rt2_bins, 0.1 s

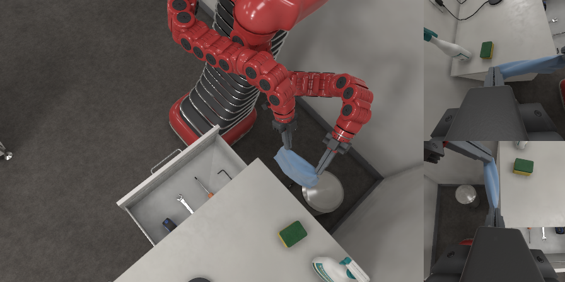R 209 524 361, 5 55 -84, 100 -9 0, 2. L 191 662 366, 66 28 -70, 5 -94 -34, 2. Camera 739 561 1395, -29 -21 -93, -75 66 9

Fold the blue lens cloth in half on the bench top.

0 128 128 128 128 128 128 255 128 128 128 128 128 128 255
